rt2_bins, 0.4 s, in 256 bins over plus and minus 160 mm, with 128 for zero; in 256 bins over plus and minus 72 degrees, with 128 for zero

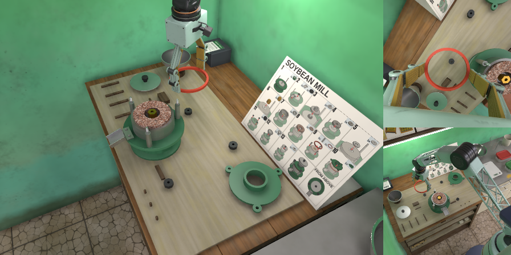R 849 344 177, 4 1 -100, -88 -48 -4, 142. Base. Camera 463 -462 835, 31 62 -72, 90 -44 0

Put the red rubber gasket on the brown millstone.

0 53 90 147 128 128 127 67 128 128 128
